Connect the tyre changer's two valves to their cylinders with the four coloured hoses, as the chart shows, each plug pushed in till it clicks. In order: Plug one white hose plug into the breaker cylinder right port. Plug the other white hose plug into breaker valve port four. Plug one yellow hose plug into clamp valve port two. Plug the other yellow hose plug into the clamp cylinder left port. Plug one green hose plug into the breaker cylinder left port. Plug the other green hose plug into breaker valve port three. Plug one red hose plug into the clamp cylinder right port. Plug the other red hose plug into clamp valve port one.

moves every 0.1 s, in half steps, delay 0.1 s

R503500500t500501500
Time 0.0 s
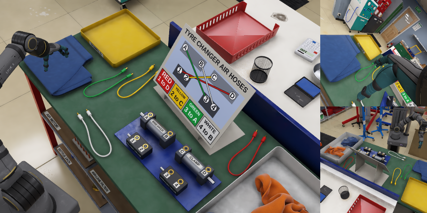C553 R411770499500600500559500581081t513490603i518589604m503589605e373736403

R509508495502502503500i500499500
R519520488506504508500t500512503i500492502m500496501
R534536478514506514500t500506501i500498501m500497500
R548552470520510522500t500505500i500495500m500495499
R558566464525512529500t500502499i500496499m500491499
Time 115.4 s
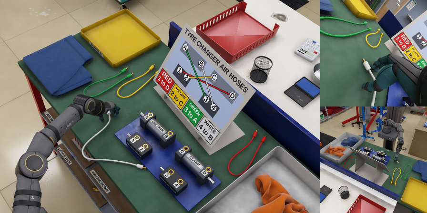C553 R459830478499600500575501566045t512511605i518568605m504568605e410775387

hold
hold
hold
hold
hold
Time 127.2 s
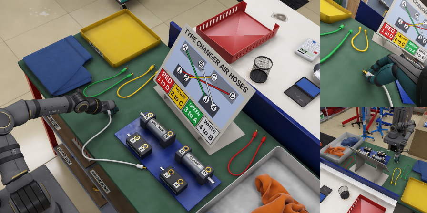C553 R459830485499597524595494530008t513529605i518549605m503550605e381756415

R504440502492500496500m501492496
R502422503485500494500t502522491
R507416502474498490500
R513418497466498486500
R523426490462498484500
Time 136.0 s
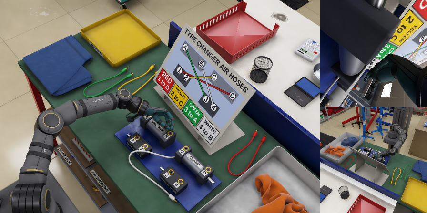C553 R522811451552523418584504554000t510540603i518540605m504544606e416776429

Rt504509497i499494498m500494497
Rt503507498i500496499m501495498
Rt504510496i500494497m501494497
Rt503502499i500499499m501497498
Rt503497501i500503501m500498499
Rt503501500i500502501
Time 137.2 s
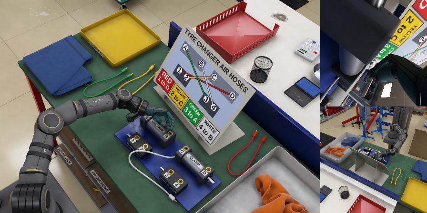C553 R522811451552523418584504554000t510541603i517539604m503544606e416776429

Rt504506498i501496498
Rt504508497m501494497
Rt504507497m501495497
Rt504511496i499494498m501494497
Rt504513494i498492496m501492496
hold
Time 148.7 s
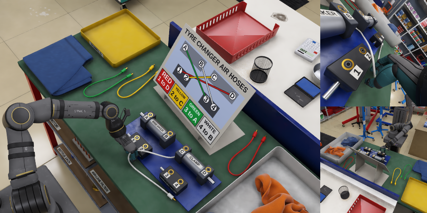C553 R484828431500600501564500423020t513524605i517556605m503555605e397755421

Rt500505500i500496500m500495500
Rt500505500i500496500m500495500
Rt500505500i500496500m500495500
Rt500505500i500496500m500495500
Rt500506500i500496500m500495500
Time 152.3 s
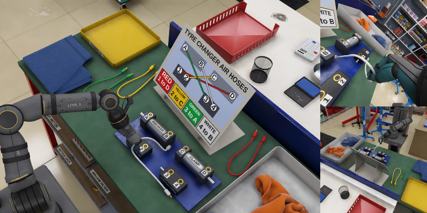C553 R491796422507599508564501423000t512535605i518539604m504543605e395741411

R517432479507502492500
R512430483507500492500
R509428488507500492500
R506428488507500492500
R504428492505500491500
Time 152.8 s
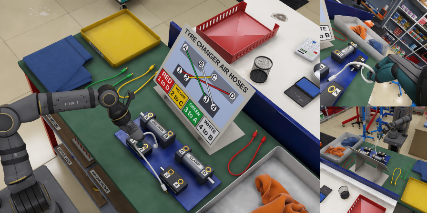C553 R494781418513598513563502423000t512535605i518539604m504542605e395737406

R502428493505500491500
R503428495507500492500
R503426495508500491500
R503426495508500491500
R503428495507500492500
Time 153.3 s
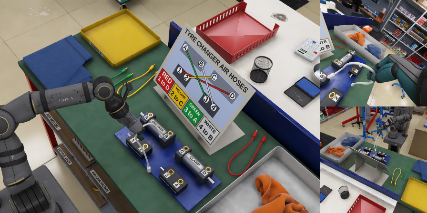C553 R495769418518597516564501423000t512535605i518539604m504542605e394735403

R502436496505500493500
R500448497503500495500
R502466499
hold
R502494499502500499500
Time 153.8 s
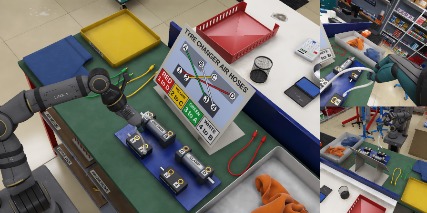C553 R495757417523595520564501423000t512535605i518539604m504542605e394733401

hold
R502500499
hold
hold
hold
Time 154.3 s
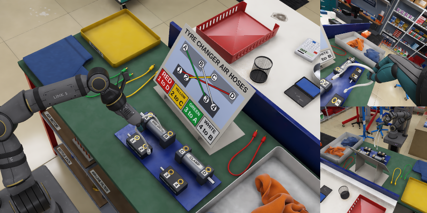C553 R495756417523595520564501423000t512535605i518539604m504542605e394733401

hold
hold
hold
hold
hold
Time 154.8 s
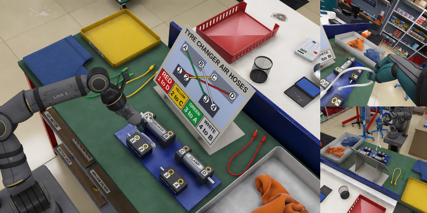C553 R495756417523595520564501423000t512535605i518539604m504542605e394733401

hold
hold
hold
hold
hold
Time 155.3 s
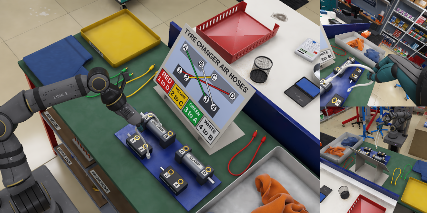C553 R495756417523595520564501423000t512535605i518539604m504542605e394733401

hold
hold
hold
hold
hold
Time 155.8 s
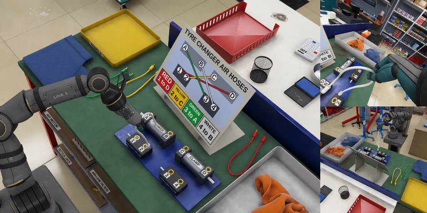C553 R495756417523595520564501423000t512535605i518539604m504542605e394733401

hold
hold
hold
hold
hold
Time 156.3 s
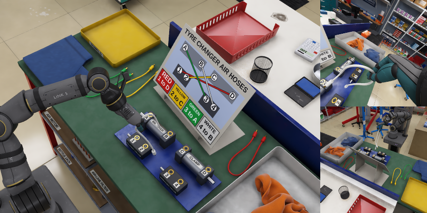C553 R495756417523595520564501423000t512535605i518539604m504542605e394733401

hold
hold
hold
hold
hold
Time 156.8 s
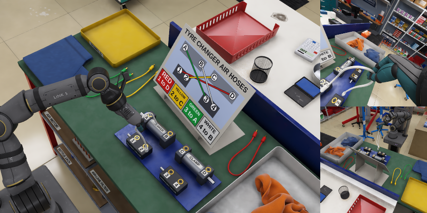C553 R495756417523595520564501423000t512535605i518539604m504542605e394733401

hold
hold
hold
hold
hold
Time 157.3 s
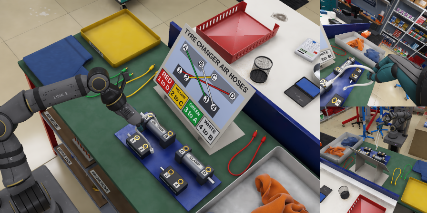C553 R495756417523595520564501423000t512535605i518539604m504542605e394733401

hold
hold
hold
hold
hold
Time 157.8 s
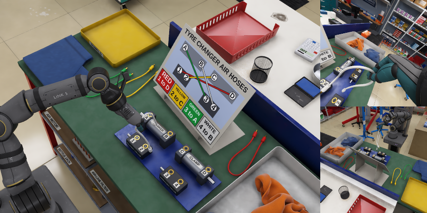C553 R495756417523595520564501423000t512535605i518539604m504542605e394733401

hold
hold
hold
hold
hold
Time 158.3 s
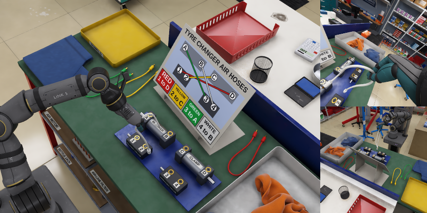C553 R495756417523595520564501423000t512535605i518539604m504542605e394733401

hold
hold
hold
hold
hold
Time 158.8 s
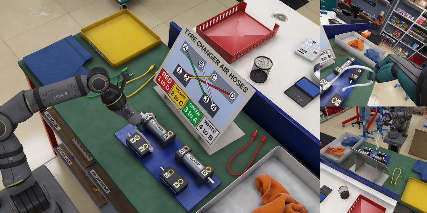C553 R495756417523595520564501423000t512535605i518539604m504542605e394733401

hold
hold
hold
hold
hold
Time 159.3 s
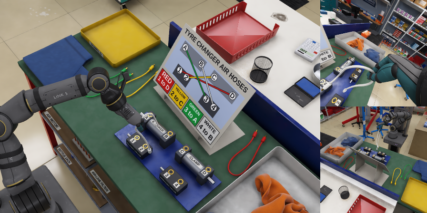C553 R495756417523595520564501423000t512535605i518539604m504542605e394733401

hold
hold
hold
hold
hold
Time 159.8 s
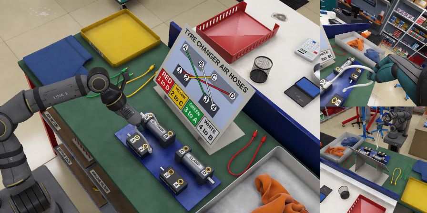C553 R495756417523595520564501423000t512535605i518539604m504542605e394733401

hold
hold
hold
hold
hold
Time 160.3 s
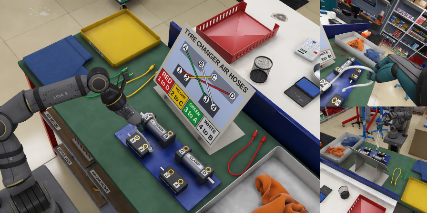C553 R495756417523595520564501423000t512535605i518539604m504542605e394733401

hold
hold
hold
hold
hold
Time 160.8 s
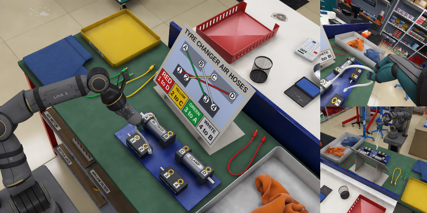C553 R495756417523595520564501423000t512535605i518539604m504542605e394733401

hold
hold
hold
hold
hold
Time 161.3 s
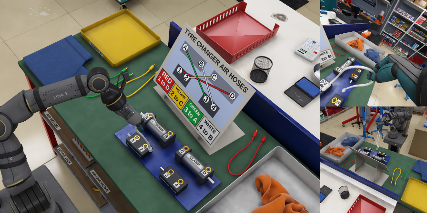C553 R495756417523595520564501423000t512535605i518539604m504542605e394733401

hold
hold
hold
R501500502
R493498508
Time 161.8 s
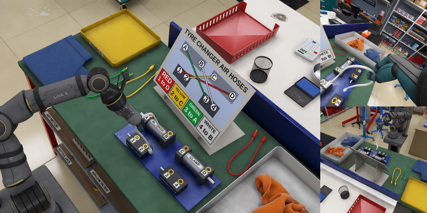C553 R495756417523595520564501423000t512535605i518539604m504542605e394733401

R485498520
R470496534
R460496547498500501500
R451496554
R447498559498500504500
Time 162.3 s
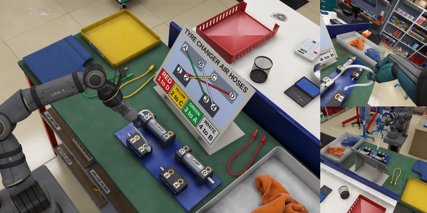C553 R491756421523595520564501423000t512535605i518539604m504542605e392735402

R446498561
R446498561
R446500561500500503500
R447500559498500501500
R449500561497500502500
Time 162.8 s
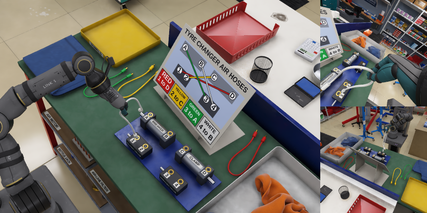C553 R479755434522596519564501423000t512535605i518539604m504542605e388738404

R450498560
R449500561
R447504559500500503500
R447506559
R449506558500500503500
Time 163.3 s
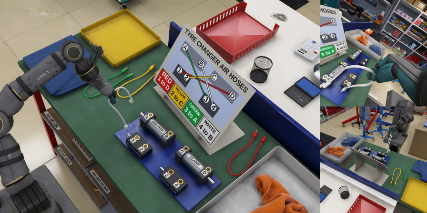C553 R470756445521596518563500423000t512535605i518539604m504542605e388741406

R450506560500500503500
R452508561500500503500
R452512561
R450514560500500503500
R449516558
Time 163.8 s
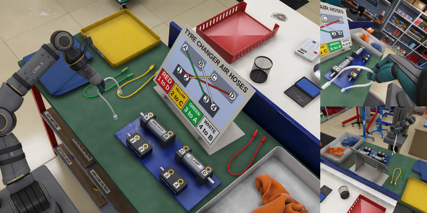C553 R459758458520597517563501423000t512535605i518539604m504542605e389745411

R449518558498500504500
R449520558
R450524560
R452528556
R454536554
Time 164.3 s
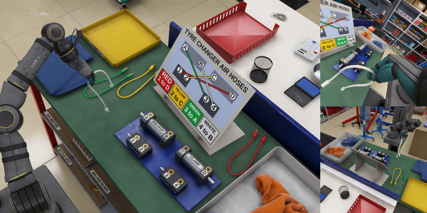C553 R448761470518597516563501423000t512535605i518539604m504542605e393749416

R457542549
R462546545
R470542539
R478536530
R491532517
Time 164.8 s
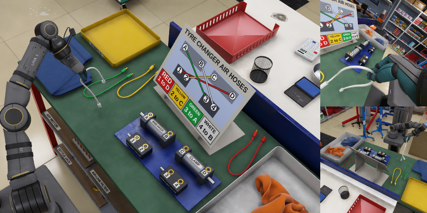C553 R441769479518597516563501422000t512535605i518539604m504542605e396754420

R502532503500500503500
R513538487498500504500
R523546474497498505500
R531548462495500507500
R535544454495500507500
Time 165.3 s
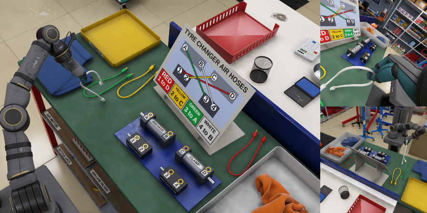C553 R441777479516598515563501423000t512535605i518539604m504542605e391756420

R539536449495500507500
R541530445493500508500
R541526442493500508500
R541526439493500508500
R540528441495500507500
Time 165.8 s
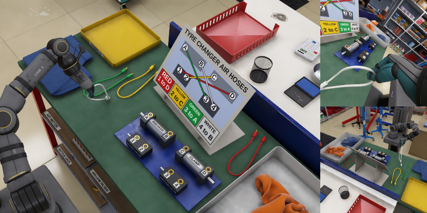C553 R448784469511599511563501423000t512535605i518539604m504542605e385755416

R541530442494502505500
R539536446494504505500
R539542449494506505500
R537546450497506505500
R536550451497506505500e499498498
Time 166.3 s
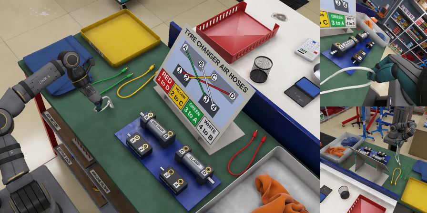C553 R455790459508599507562501422000t512535605i518539604m504542605e383754415

R534550453497506505500
R532546457497506505500
R524532469
R514518482
hold
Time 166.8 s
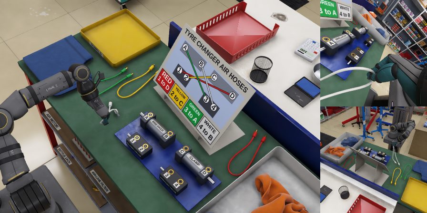C553 R461799451504600505559501419000t512535605i518539604m504542605e383754415

hold
R503500498
hold
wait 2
R510516487498504501500
R519534475497506502500
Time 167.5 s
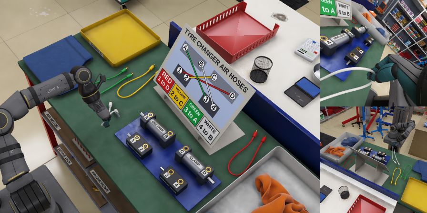C553 R462801449504600504559501419000t512535605i518538604m504542605e383755415

R526548465497508505500
R527554463
R526556462498508504500
R524560463497508502500
R523562464497508502500
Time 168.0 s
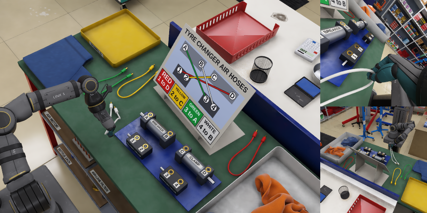C553 R466810443502600503555501416000t512536605i518538604m504542605e385756417

R523564464497508502500
R521566465500506503500
R519566470500506503500
R516556475500506503500
R512544480
